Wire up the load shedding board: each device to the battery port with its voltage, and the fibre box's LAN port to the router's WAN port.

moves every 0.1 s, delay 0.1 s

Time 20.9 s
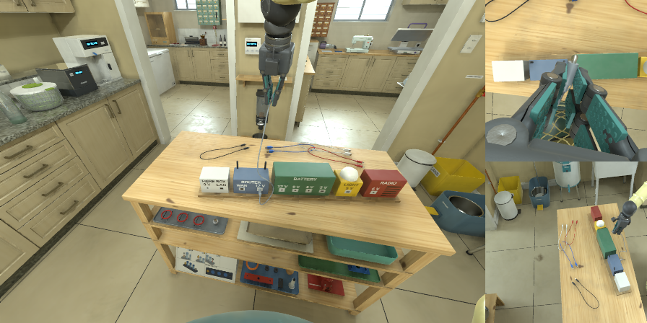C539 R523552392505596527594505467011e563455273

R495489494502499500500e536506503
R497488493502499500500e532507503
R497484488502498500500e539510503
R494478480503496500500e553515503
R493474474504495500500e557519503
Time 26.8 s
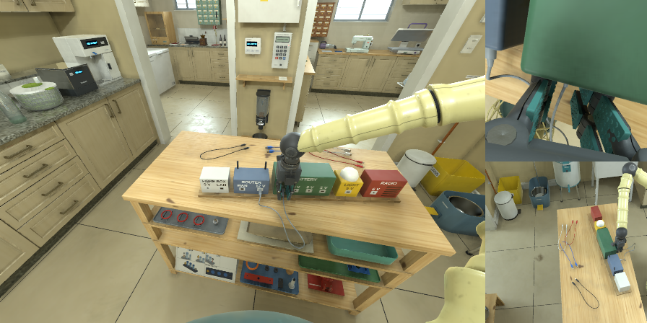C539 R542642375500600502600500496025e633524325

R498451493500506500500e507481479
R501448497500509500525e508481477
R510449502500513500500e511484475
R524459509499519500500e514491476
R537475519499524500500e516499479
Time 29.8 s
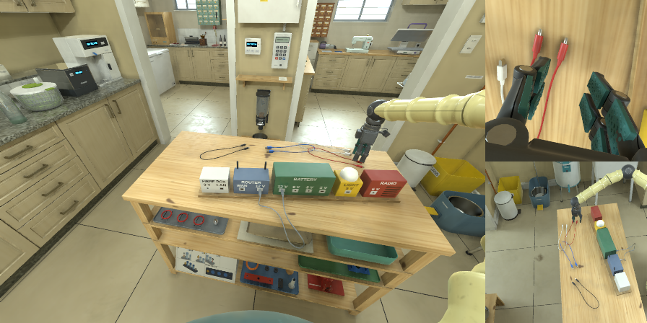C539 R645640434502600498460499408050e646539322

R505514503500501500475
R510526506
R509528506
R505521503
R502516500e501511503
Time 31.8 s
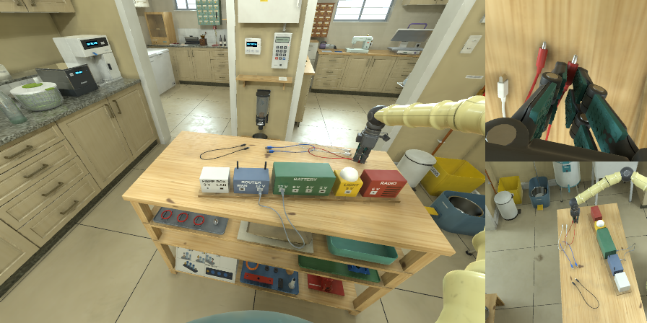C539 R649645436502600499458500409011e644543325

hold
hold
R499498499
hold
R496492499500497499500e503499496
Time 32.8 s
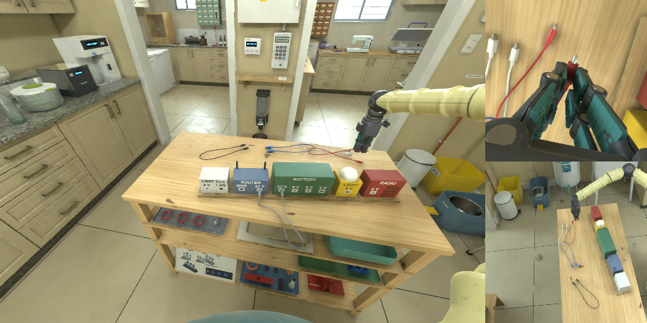C539 R642628436502600500484500401011e644536321

R450460485499473500500e501481487
R443470481499474500500e500483489
R441481479499475500500e499486491
R441488480499477501500e497488495
R440490480499478501500e495489498
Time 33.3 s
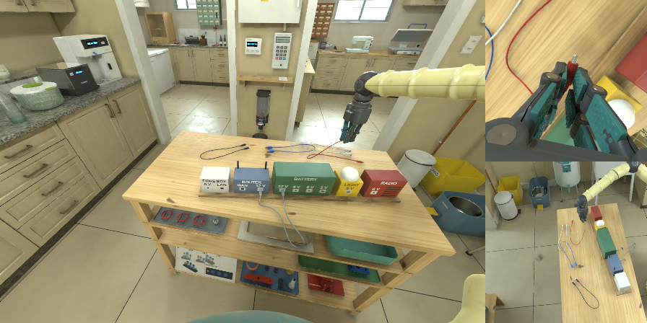C539 R615610427503600501532500405011e646525314

R439490479499478501500e494489499
R437489478499477500500e492489501
R438489477500477500500e490489503
R439492473500477501500e491490502
R443494467499476501500e494492500
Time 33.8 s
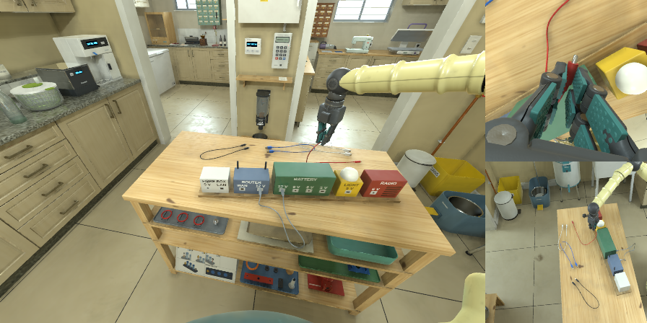C539 R583605415503600502568499427011e642519314

R449496460499475501500e499494496
R457499452499475501500e505497491
R466503445499476501500e512501487
R474506439499476501500e518504482
R483511437499477501500e521509481
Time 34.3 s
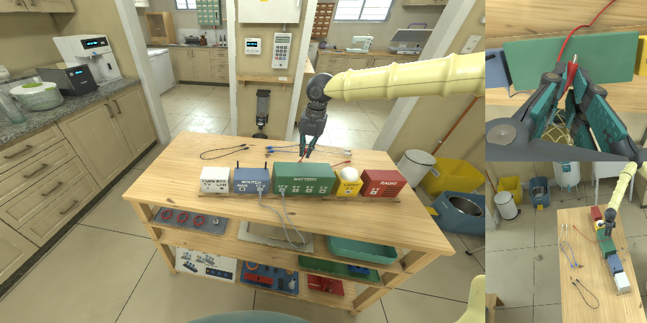C539 R559605390502600503594499465011e643516310

R492520437498478500500e525516480
R504531448498482500500e526523483
R518542467499488501500e527531485
R526548485499494501500e523532490
R526548497499498500500e517529496
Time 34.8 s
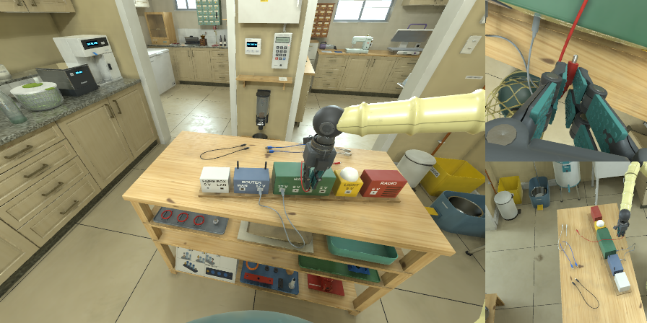C539 R561620365500600503600500496011e656525300

R519542503e509522502
R511537506e503516507
R506533508
R504527509
R502519508
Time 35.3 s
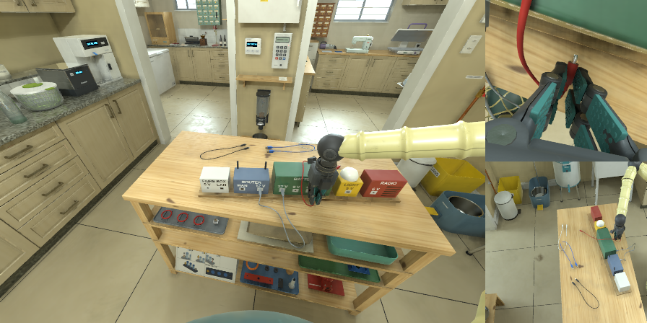C539 R569642367500600502600500497011e660537302

R500509503
R499501500
hold
hold
R499499504
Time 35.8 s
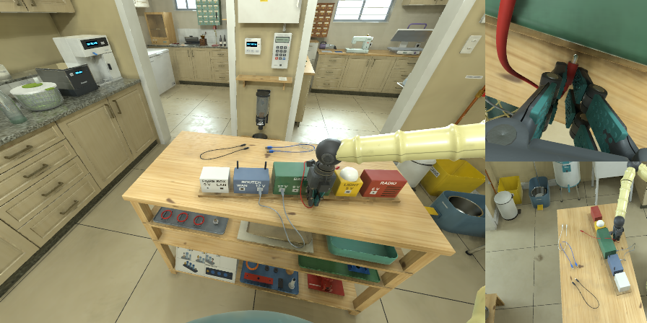C539 R570645369500600503600500497011e659537304

R499497507
R499498507
R500499505
R500500505
R500499506
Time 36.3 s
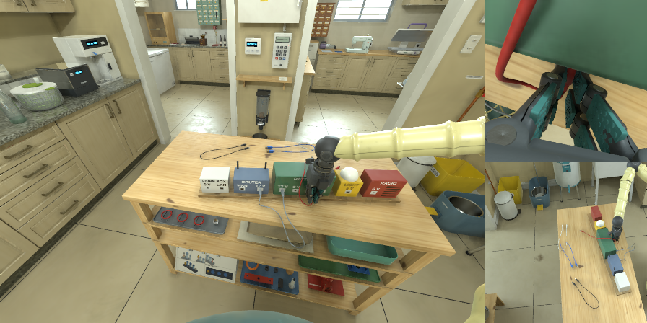C539 R570645372500600503600500497011e657536306

R499499506
R500499508
R500498510
R500498509e499502502
R500498508
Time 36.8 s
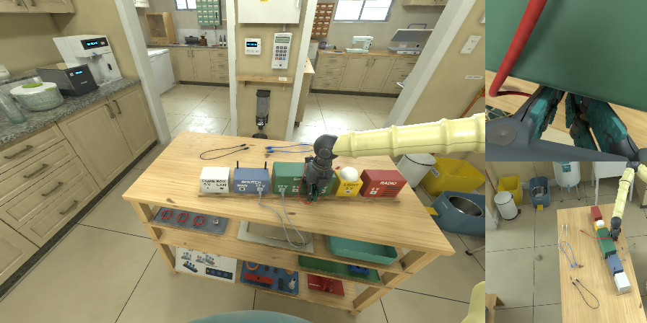C539 R570645375500600501600500497011e656536308

R500498505
R499497502
R499497499
hold
R499497499
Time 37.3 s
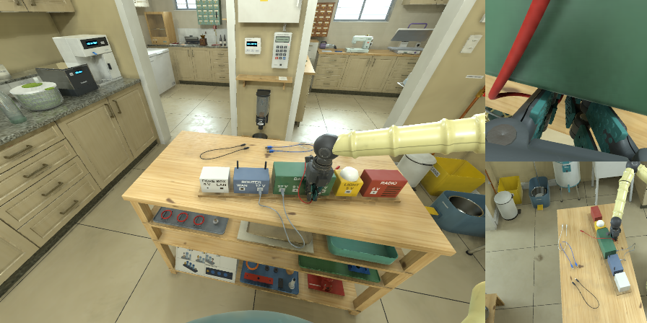C539 R570645375500600502600500497011e656536307

hold
hold
R499497499501500500514
hold
hold
hold
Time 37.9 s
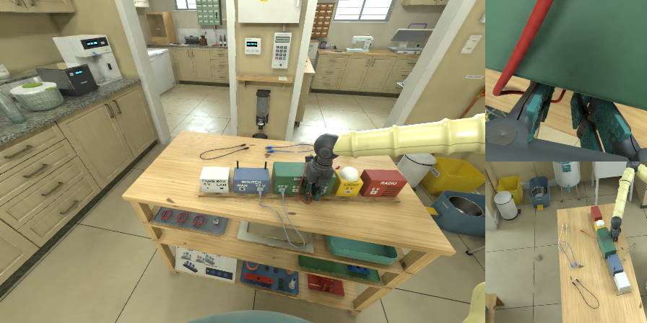C539 R570644375500600503600500497025e656536307

R500491499
R499474497
R499458495e507492484
R499448494e508491481
R499445491499500500500e507488479
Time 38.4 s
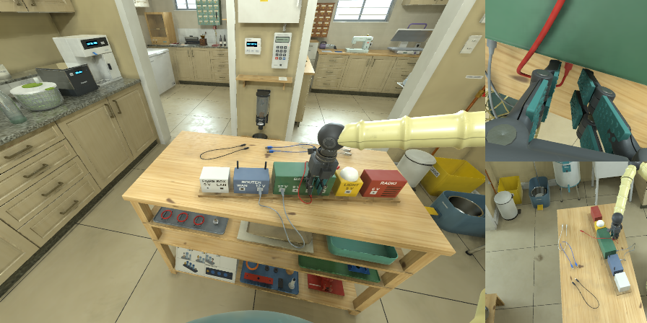C539 R570631373500600503600500497025e658534303

R500448486e507491479
R499462479498500500500
R499483474497500500500
R499497480
R499501490
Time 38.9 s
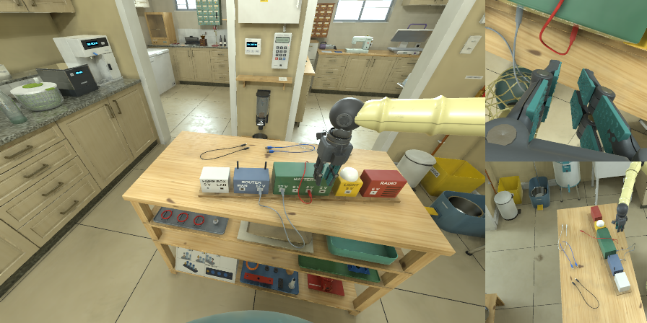C539 R570612364500600501600500497025e663531292

hold
hold
hold
B500500505
B500500519
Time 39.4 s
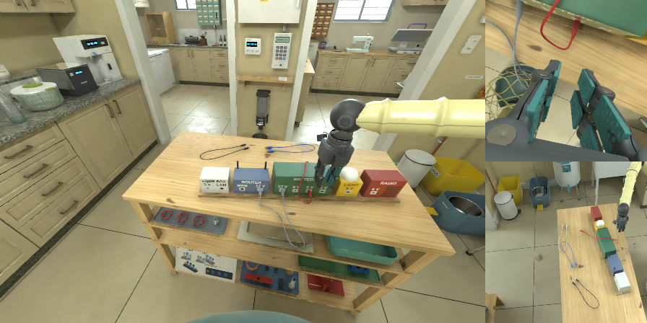C539 R570613362500600500600500497025e664531290

R498500501 B500500537
B500500550
R497500501 B500500554
B500500550
B500500536
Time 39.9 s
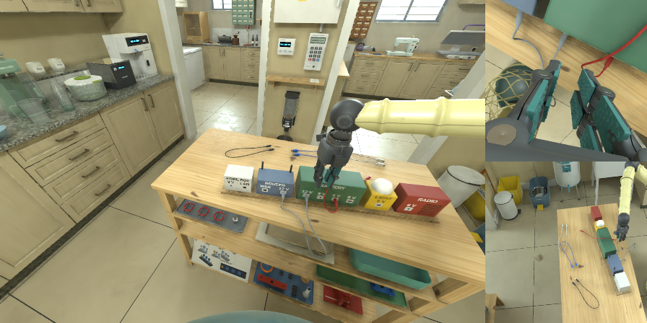C539 R569613362500600500600500497025e665531288

R501499499 B500500518
hold
R502499498500500500500
hold
R499500500
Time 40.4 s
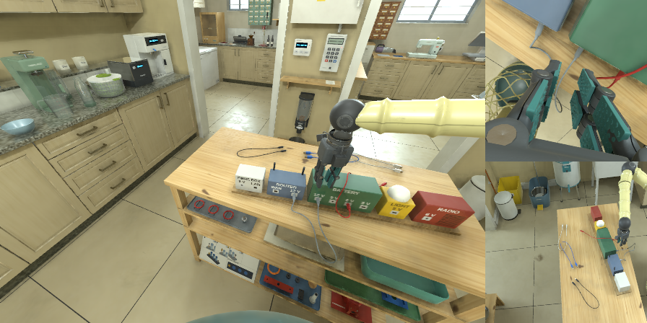C539 R570613362500600500600500497025e663531291

hold
hold
R498485497500492500500
R498473498501482500525
R503476517503472500500
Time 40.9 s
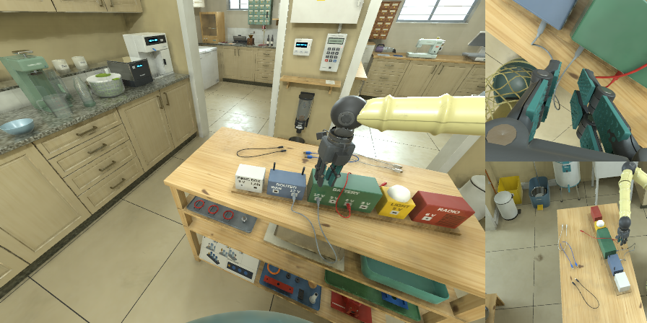C539 R569609361500600500600500506025e663531290

R509488539503464501500e498505510
R512499552503461502500e496508516
R514504555504462502500e495508517
R514504553505463503500e494508518
R514504550504463503500e494509518
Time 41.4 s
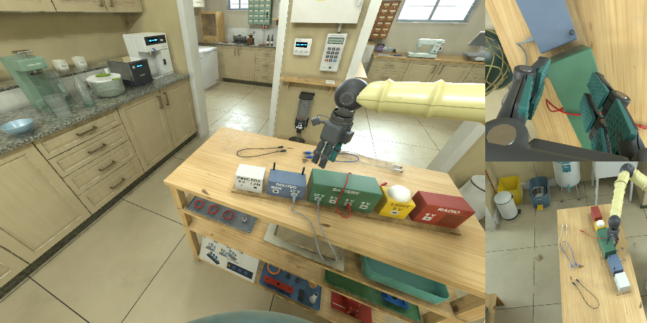C539 R575605384495600505575501566050e662532295

R514505549504463503500e492509520
R513507549503465504500e490509523
R513509548502467504500e487508526
R513513547502468503500e484509529
R513517547502470502500e482511531
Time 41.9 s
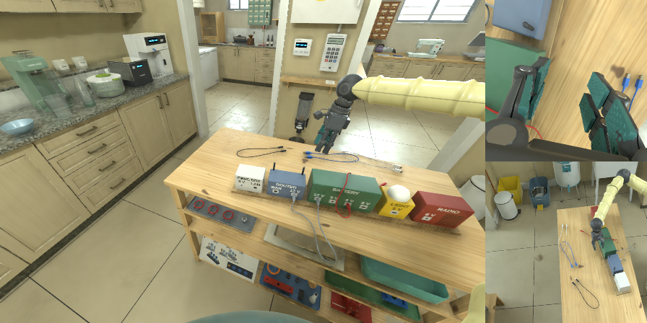C539 R583608411485599502517501599050e656536307

R513522546502472502500
R512527545501475501500
R511530544501477500500
R511531542501479500500
R511532540501480500500e473523533
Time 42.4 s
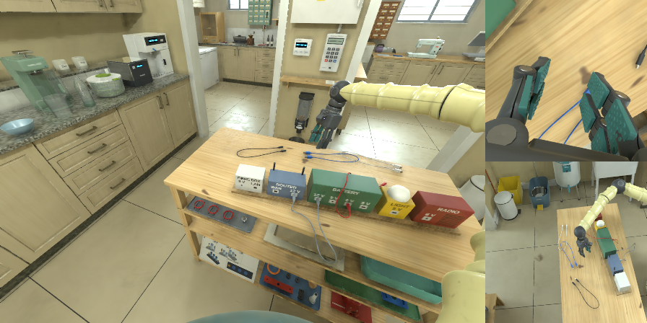C539 R590622435483598494468501595050e643543326

R511532538501481499500e472525531
R510531535501482499500
R507524528501486499500
R505517520501490499500
R503509510502495500500
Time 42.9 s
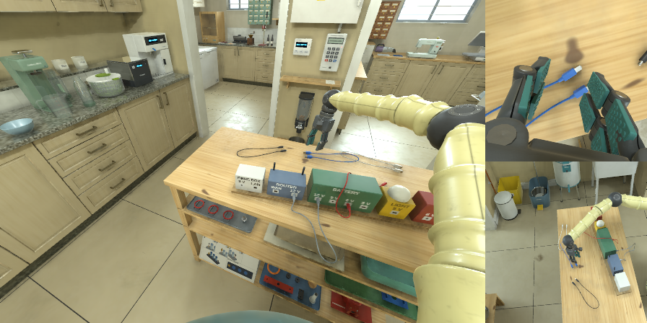C539 R595637453486598489440500580050e628555343

R501503503
R499500500501500499500
R498499500
R499500500500503500475
R505505497500518500500
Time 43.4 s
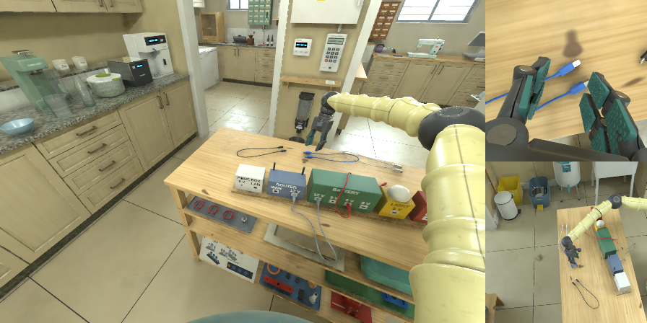C539 R596639455486598490438500578050e625557346

R509510494500533500500e517498488
R509513494500540500500e519499486
R507514495500539500500e517499487
R504514496500530500500
R502513497500519500500
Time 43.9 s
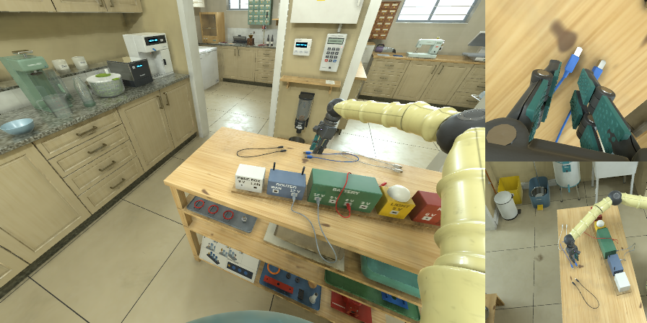C539 R599645453483598499494500600025e632557340

R499513499500509500500
R498513500500503500500
R497513500
R497511499
R498506500
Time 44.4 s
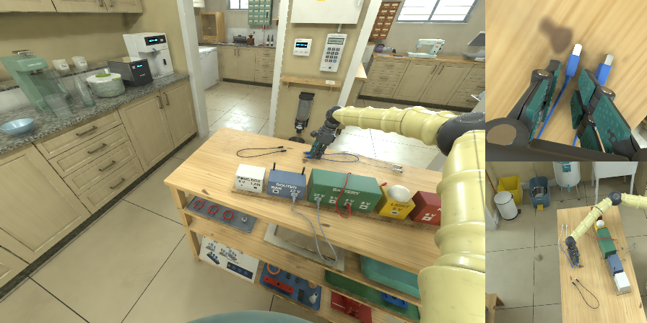C539 R599653453483598501507500600025e633558340

R499501500501500500475
hold
hold
R499499500
R499498500
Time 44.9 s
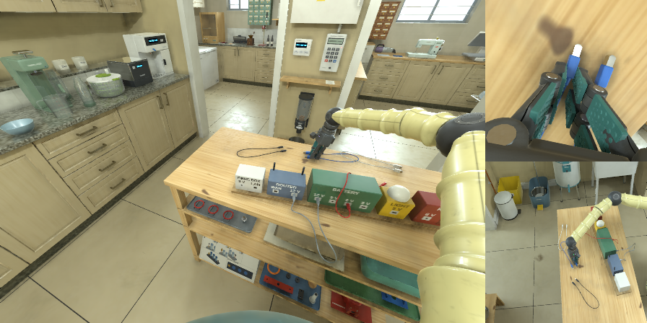C539 R599654453482598502507499600011e633559340

R501493500
R502486499
R501476499
R499472499e503490495
R499480499e502495498
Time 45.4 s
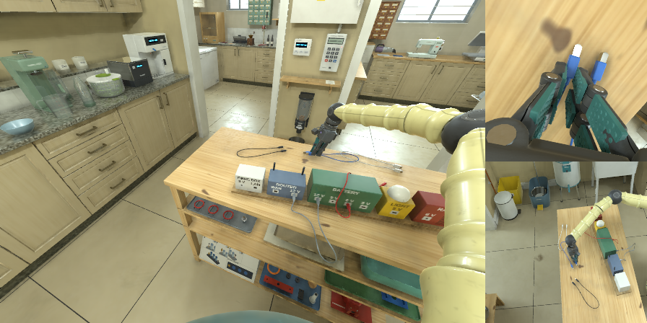C539 R600647453482598502507499600011e634556339

R499493499
hold
hold
hold
hold
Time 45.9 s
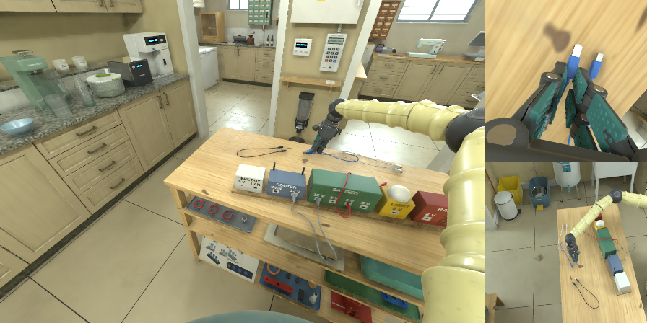C539 R599644453482598502507499600011e634555338

R498499499
hold
hold
hold
R497482498500507500500
R495463496500515500500
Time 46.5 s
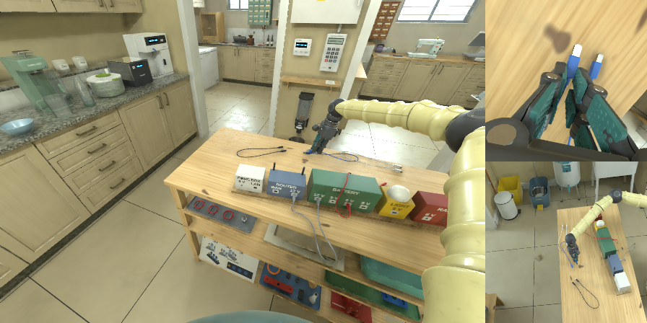C539 R599643453482598502507499600011e634555338

R491447492500520500500
R485443486499524500500e507468482
R477448476499527500500e511467476
R471457465499528500500e513466472
R467465455499527500500e514467469
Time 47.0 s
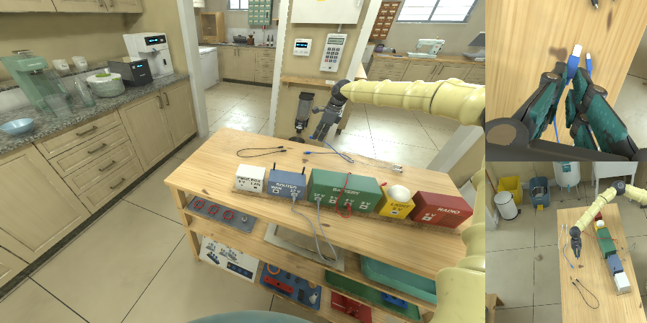C539 R593619446485598509545499589011e639539329

R463472448499525500500e513470469
R462480445499524500500e510473471
R462486445499523500500e506475474
R464491444499523500500e503476477
R465495442499523501500e501476479
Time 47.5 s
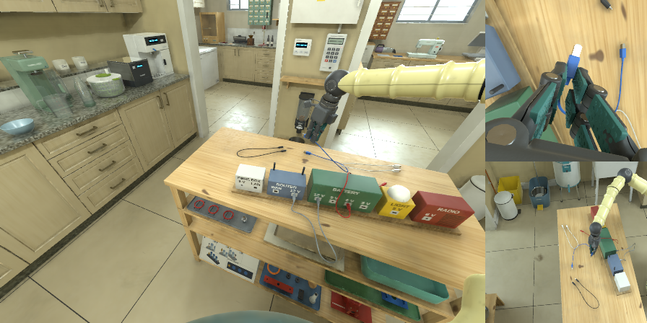C539 R574605419490598515581499559011e645523313

R466498440499524501500e499476480
R467500438499523500500e496476481
R468503439498523500500e491475485
R468506441498523500500e486473489
R466508443499523500500e479471494
